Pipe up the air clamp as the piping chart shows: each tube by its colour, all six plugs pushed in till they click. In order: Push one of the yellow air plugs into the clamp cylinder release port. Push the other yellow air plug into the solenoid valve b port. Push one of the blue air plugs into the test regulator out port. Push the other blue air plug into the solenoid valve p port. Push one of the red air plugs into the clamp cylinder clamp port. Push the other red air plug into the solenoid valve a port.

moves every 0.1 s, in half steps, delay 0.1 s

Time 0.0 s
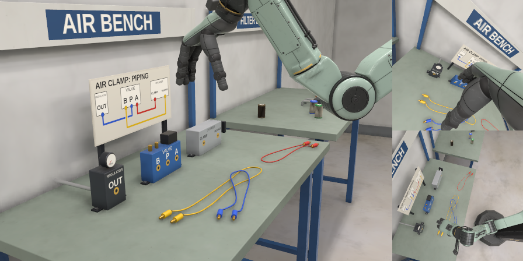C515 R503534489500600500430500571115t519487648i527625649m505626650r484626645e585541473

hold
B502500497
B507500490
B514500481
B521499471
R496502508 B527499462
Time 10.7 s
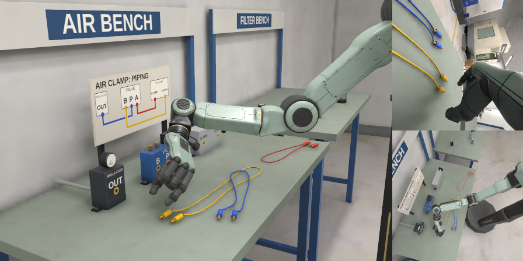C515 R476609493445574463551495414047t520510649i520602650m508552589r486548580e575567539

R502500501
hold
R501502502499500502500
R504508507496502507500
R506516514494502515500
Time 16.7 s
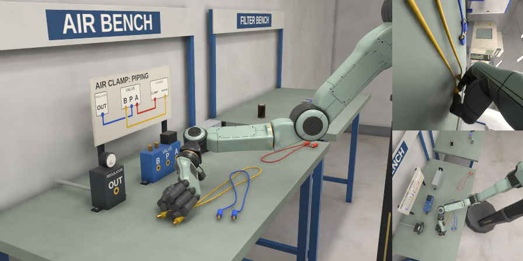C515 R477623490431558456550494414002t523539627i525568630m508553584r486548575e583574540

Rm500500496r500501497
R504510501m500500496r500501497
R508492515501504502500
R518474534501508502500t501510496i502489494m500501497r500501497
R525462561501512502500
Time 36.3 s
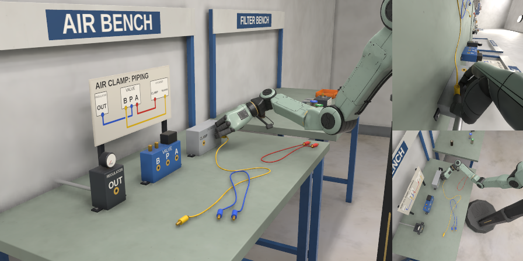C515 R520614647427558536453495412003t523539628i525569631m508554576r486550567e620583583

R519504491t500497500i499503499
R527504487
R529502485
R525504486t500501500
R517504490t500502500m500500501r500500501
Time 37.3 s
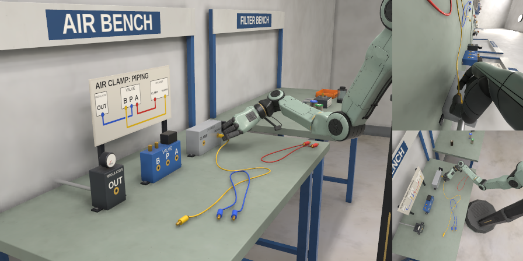C515 R528615643428559536452495412006t523538628i524574631m508552585r487548576e625587578

Rt499505500i500495500
Ri501495500
Ri501495500
Rt500499500i500495500
Rt500498500i500494500
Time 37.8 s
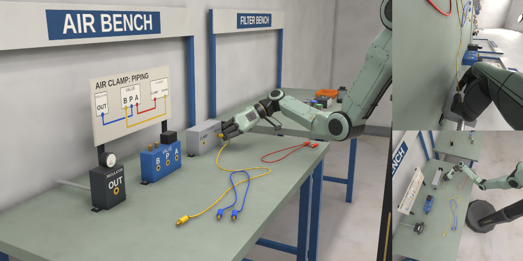C515 R528615643428559536452495412000t522542629i525570631m508552590r487548579e625587578

Ri500494500
Ri501494499
Ri501494498
Rt500503499i500498499m500500499
R497500503t501506498i501496498m500500498r500500499
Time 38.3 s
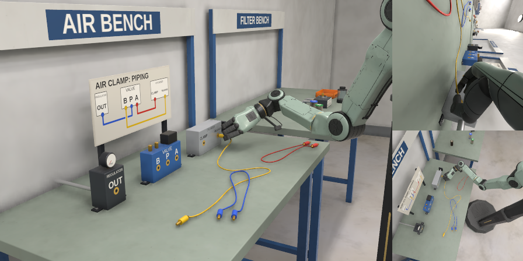C515 R528615643428559536452495412000t522539629i525563631m508552590r487548579e625587578

R492500506m500500497r500501497
R485498508t501506498i501496498m500500496r500500497
R481498509t500506498i500495498m500500496r500500496
R475498514t500507498i501495497m500500496r500500497
R472498517i501494497m500500497r500501497
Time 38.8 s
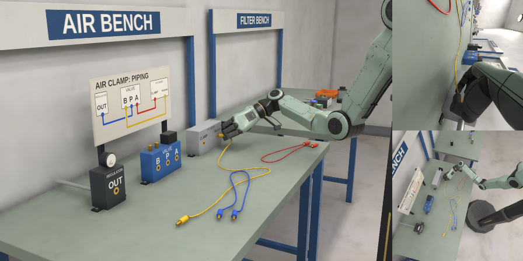C515 R527615643428559536452495412000t524541628i525563630m508552585r487549576e624586579

R470498519t499508498m500500497r500501497
R472498517
R477498516t498508498i501492497m500501497r500501498
hold
Rt499509498i502491497m500501498r500501498
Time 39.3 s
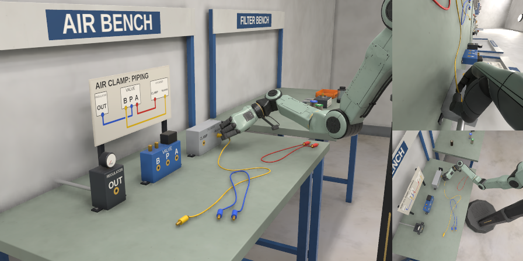C515 R525615644428559536452495412000t525542627i525564629m508553580r487550571e623585580

R482498514
R487498511t498504499i500498499m500499502r500499502
R494500507t497496501i497509501m500500507r500498507
R497500503t497491502i497514501m500500507r500497508
R502498501t497490503i497515502m499500507r500499507
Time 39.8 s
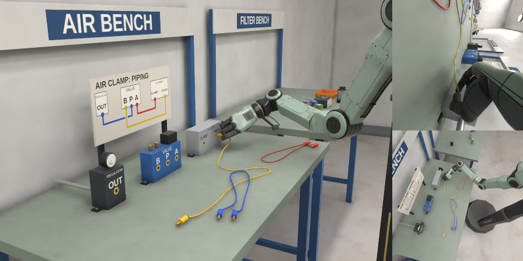C515 R525615644428559536452495412000t525543627i525566629m508553582r487549573e623585579

R505500497t497490503m499499505
R510498488501500498500t499496501i500502500
R518486472505498497500t500500499i500499500m500500501
R522482450507494496500
R518490422508488492500t500501500
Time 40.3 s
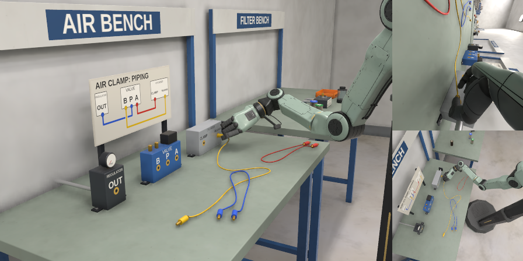C515 R528613642428559537452497412014t522533629i523580630m507552590r487548580e625587576

R508500403511484491500
R498506396510482493500
R490508393507478496500
R485506396503478497500
R483504398501478496500
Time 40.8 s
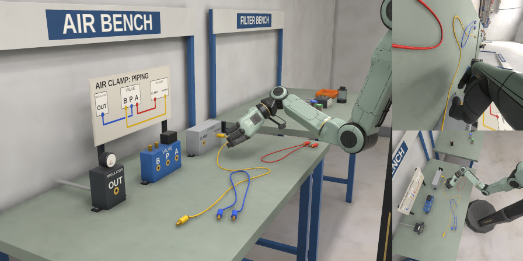C515 R529613615427561532466509406013t522533629i523579631m508552589r487548580e630593562

R478504399501476496500
R474502397501476496500
R472500399499476498500
R472498399498476499500
R470496400496476499500
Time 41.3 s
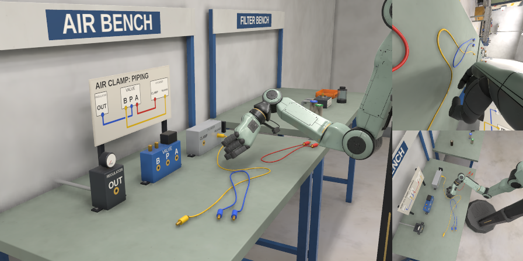C515 R523614586424563517487511401013t522533629i523579631m508552589r487548580e630594554

R468496400497474497500
R467496402497474497500
R467494404495474496500
R465492403495474496500
R463490402495474496500
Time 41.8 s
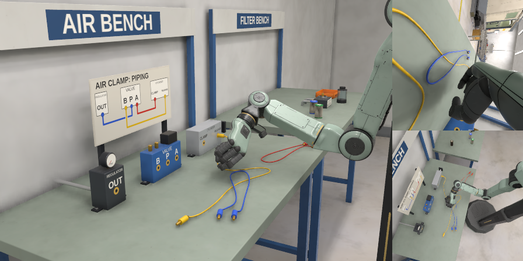C515 R514613557424565498511509401013t522533629i523579631m508552589r487548580e624593551

R463490401493474496500
R463488401493474496500
R465488403495474495500
R465488403495474495500
R463488402493474494500
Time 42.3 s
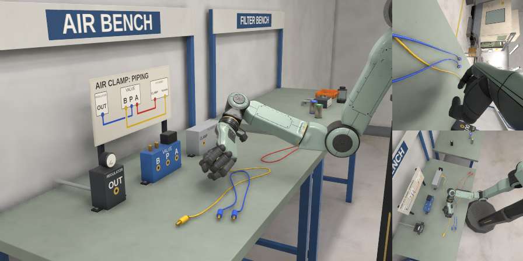C515 R504611529430568477535504406013t522533629i523579631m508552589r487548580e610589549

R463488402494472492500
R465486401496472493500
R467486402498472493500
R469490402498472491500
R475494412498476491500
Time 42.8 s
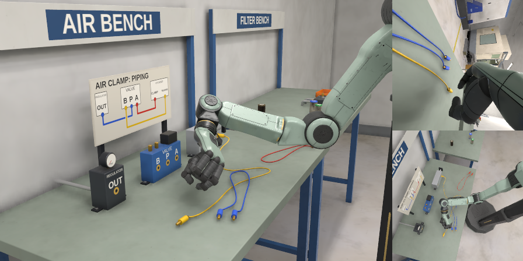C515 R495608500444571458558498419013t522533629i523579631m508552589r487548580e590579542

R481500433500482494500
R489504456501488496500
R497502481501494498500
hold
hold
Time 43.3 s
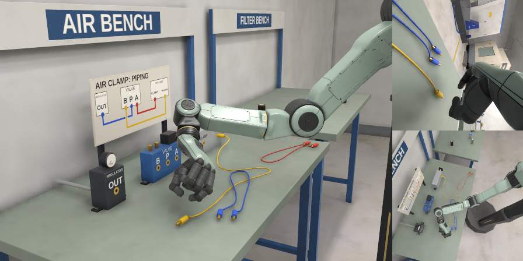C515 R491608483455574450570494429013t522533629i523579631m508552589r487548580e578569536

hold
R496516499494500507500
R495532496488502513500
R497540497483504516500
R497540497483502518500
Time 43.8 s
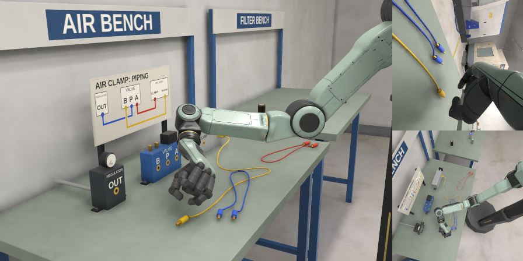C515 R490611483452570447570494429013t522533629i523579631m508552589r487548580e580571536

R497540497487502515500
R496534499490502512500
R498532499
R500530500
R501516498
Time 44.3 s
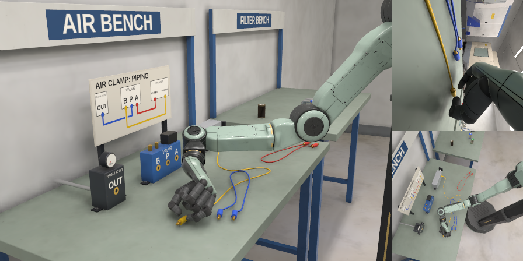C515 R489621482443557441569495428013t522533629i523579631m508552589r487548580e583573538

R502504499
hold
Rt501501500
Ri500498500
Rt501505500i501495500
Ri501495500
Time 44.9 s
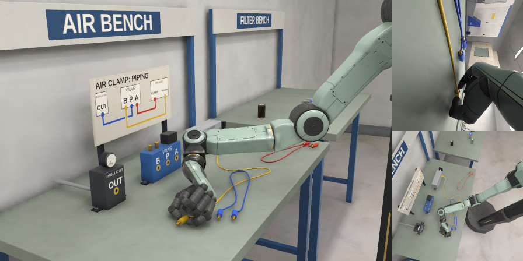C515 R489623482443557441569495428013t522534629i523579631m508552589r487548580e582573538

Ri501495500
Ri500495500
Rt500502500i500495500
Rt500502500i500495500
Rt500499500i500499500
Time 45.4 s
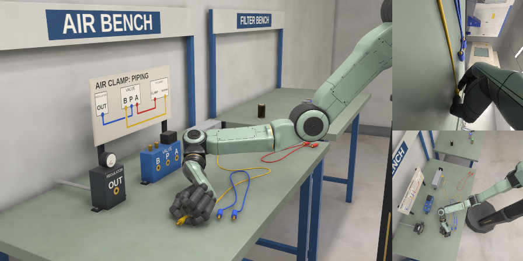C515 R489623482443558441569495428004t522538629i524571631m508552589r487548580e582573538

Rt501502498i501496498m500500499r500500499
Rt501506497i501493496m500500496r500500496
R499496502t501504498i501495497
R497478510499506502500t501504499i501495498m500500496r500500496
R497458520499512502500m500500496r500500497
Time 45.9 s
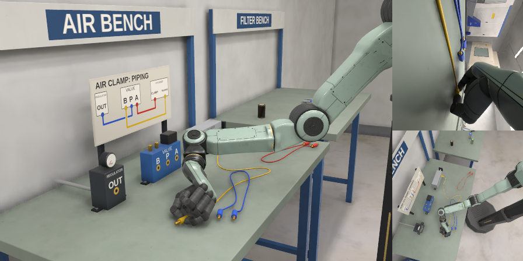C515 R489623482443558441569495428002t522539628i524569631m508552586r487548577e583573538

R496454536500520500500t500504499i501495498m500500496r500500497
R492460550498530499500t500506498i501494497m500500496r500500497
R491470556498534499500i501493496m500500496r500501497
R490478557500534500500t501507497i502492495m500500496r500501497
R490482557499534502500t501508497i502491495r500501497
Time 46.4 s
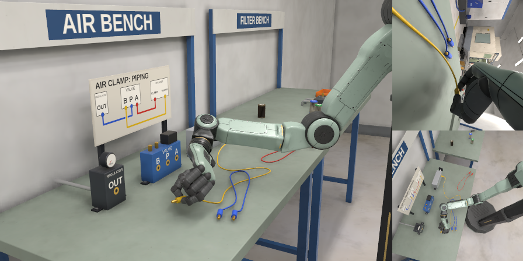C515 R487613493432558455552494415001t522540628i524569631m508552580r487549572e593581541

R491484556499534502500t501509496i502490494m500501498
R490486557499534502500t501509497r500501498
R492490558499534502500t500506498i501493496m500501498r500502499
R492492558500534500500t500504499r500502499
R490490557500536500500t500505498
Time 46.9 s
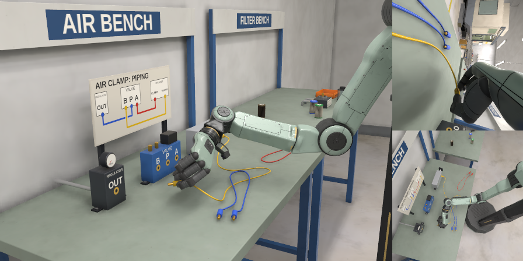C515 R484608511420557479521494402002t523540628i525569631m508554576r487551568e604587543

R488492557499536502500
R490492557501534502500
R490494557502534501500t501507497i502492495
R488494559500534500500t501508497i502491495
R488496559500534500500t501509497i502490494
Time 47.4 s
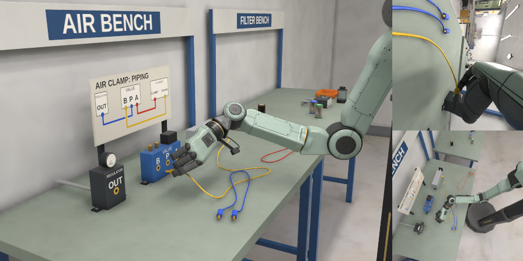C515 R481606528418557507488494401002t523540628i525569631m508554575r487552567e611590544

R486496558502534501500
R484498556502534501500i502489494
R485498554501532502500
R483502545501524502500
R482506534500516500500
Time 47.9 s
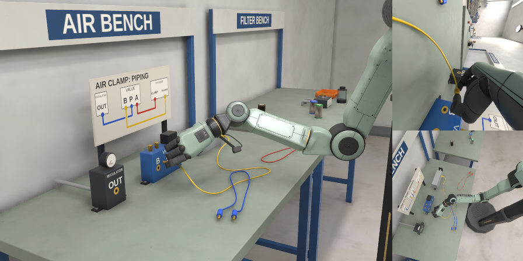C515 R477605546424557532457494410002t523540628i526568631m508554575r487552567e613591544

R489506518
R496502505502502501500t501508497i501490494
Rt500507498i500491495
Rt500503500i500494497
R500502500t500503499
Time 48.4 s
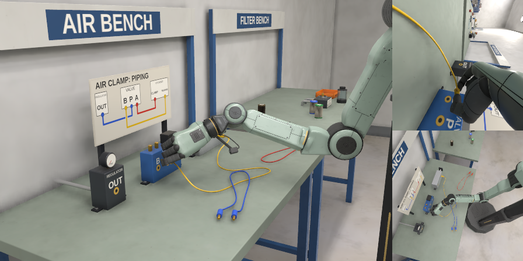C515 R474606551427556538451495413002t523540628i525568631m508554575r487552567e612590545

R498516501
R498528501
R497528503
R495522503
R495516505
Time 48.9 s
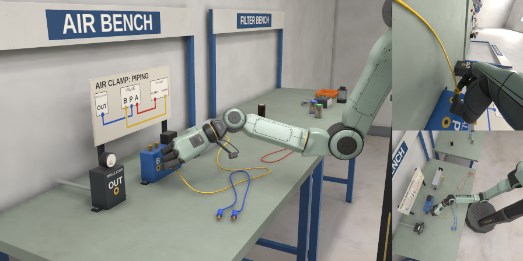C515 R474611551427556538451495413002t522539629i525568631m508554575r487552567e612590545

R495510505
R495504503
R495500503
R495500503
R493500502
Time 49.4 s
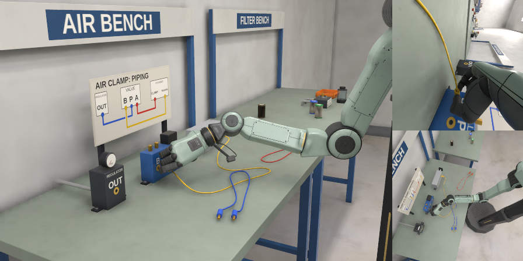C515 R472613552426556538451495413002t522539629i525568631m508554575r487552567e611590545

R493500504
R495500505
hold
Rt500506498i501493496m500500501
hold
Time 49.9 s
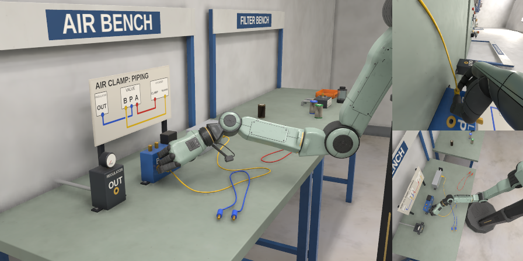C515 R471614553427556538451495413002t522539628i525568631m508554575r487552567e609589545

Rt501508498i502492495
R498498501t501510496i502489493
R493498502t502515493i503484490
R491500504t502516493
R490500506t502517493i504483490
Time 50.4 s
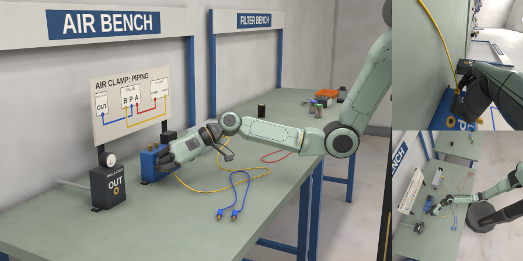C515 R471614553427556538451495413002t523540628i525568631m508554576r487552567e609589545

R488500507t501517493i502483489
R488500507
R488500507
R485502508
R483502508
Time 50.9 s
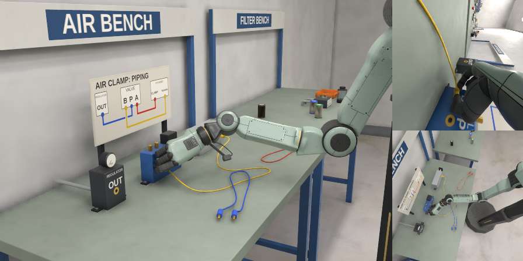C515 R469613554427556538451495413002t523540629i526567631m508554576r487552567e607588546

hold
R488500507
hold
hold
R495502503t501513495i501487493
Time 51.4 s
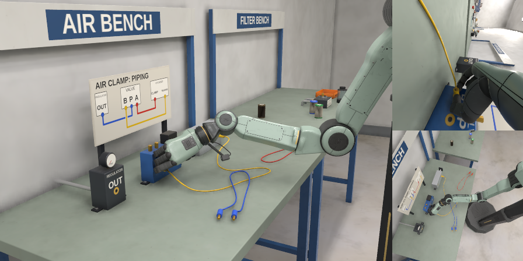C515 R468613554427556538451495413002t523540629i526567630m508554576r487552567e606588546

R500502500t500504498i500495498
Rt500499500i501500500
R502500499i501501500
R505500497t500499500
R507498496499498498500t501499500i500501500
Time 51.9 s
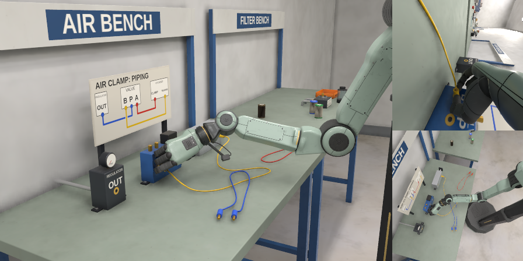C515 R468613554426556538451495413004t523538629i527569631m508554576r487552567e607588546

R517486492499492498500t501497500i500503499
R522476487501484498500t500493500i499510499m500499504r500498503
R525476486501474496500t499491500i497512500m500499508r500497507
R523482486500468494500t499491500i497512501m500498509r500497508
R521486483500466494500t499490502i497510500m500500507r500499507
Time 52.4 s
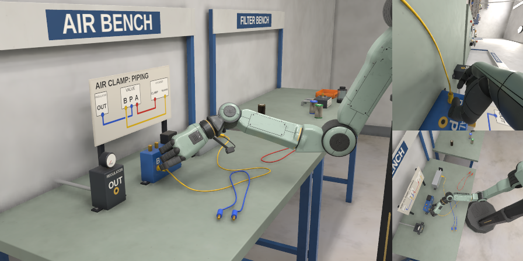C515 R473609551423558527465496407017t523530629i525580630m508552582r487549573e608589547

R520488481500464494500t498490506i497510502m500500505r500500505
R520490479500464492500t497490512i497508507r500500503
R522494475500464492500t497490515i497510514m500500502r500500502
R521494470500464492500t499492512i499507515
R522496467500464492500t502496506
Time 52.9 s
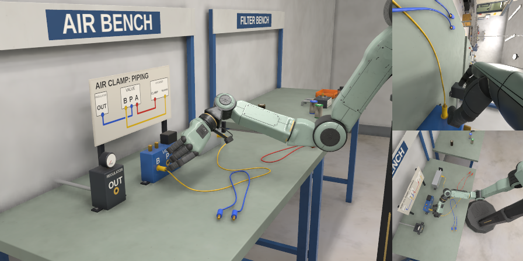C515 R479606543422563501498498400042t519513644i519597643m508552589r487549579e603586551

R523496461500464492500t502500502i500503504
R525498453500464492500
R528498445500464492500t500500501
R531500440500464492500t499499501
R533500434500464492500t499499500
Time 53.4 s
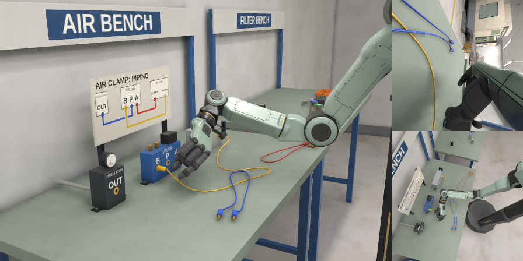C515 R487606529431568476531498405046t521511649i519602649m508552589r487549580e596582552

R537502427500464492500
R540502422502464492500
R543500421502464492500
R544498423500464494500
R545500427500464494500
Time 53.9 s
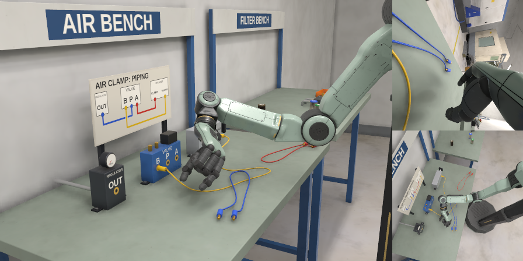C515 R499606508447572456561496421047t520511648i519602649m508552589r487549580e591580546

R542502437501466496500
R537504448501468496500
R529506464501474498500
R519510478501482498500
R511508491501490498500
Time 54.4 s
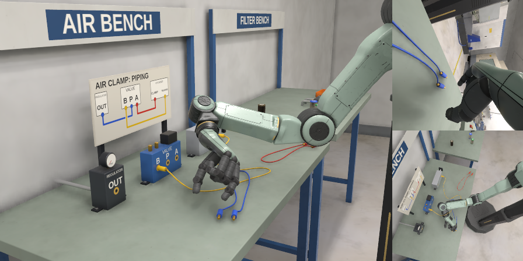C515 R509608493463574444581495441047t520511648i519602649m508552589r487549580e588578540

hold
hold
hold
R500508506492498506500
R502518515486498513500
R502524521483498516500
